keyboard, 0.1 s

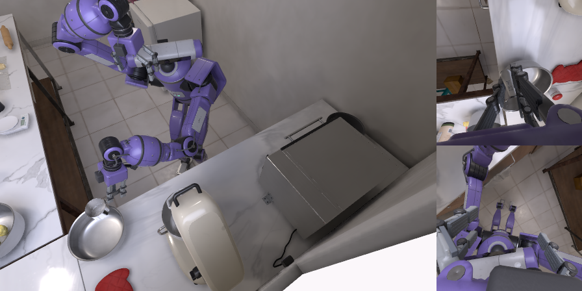R -312 572 745, 1 100 3, -97 0 22, 128. L -428 898 372, -21 93 -30, 67 -8 -74, 18. Camera 1969, 1 82 57, 100 -1 0

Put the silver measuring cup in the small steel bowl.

L> a3 f1 s6 q1 x18
